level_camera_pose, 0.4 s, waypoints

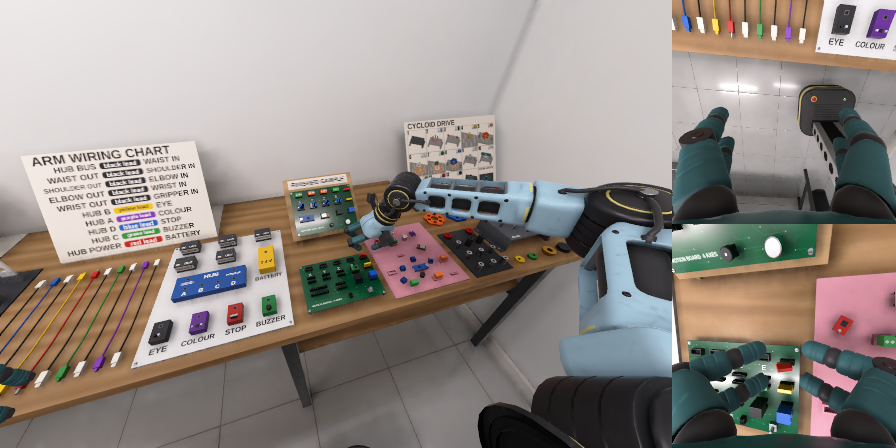R 76 451 456, -30 93 22, 93 23 29, 30, tips 19 -23 109, 19 23 109, -19 23 109, -19 -23 109. L -435 311 50, 0 100 0, 94 0 35, 112, tips 19 66 131, 19 -66 131, -19 -66 131, -19 66 131. Base. Camera 1302, 0 63 77, 100 0 0
R519613364470593522593523529030t500500500i500500500m500500500r500500500 L391578263500600500594500535112t500500500i500500500m500500500r500500500 B500500500

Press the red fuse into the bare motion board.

R520613364449581528585544528030r500499500
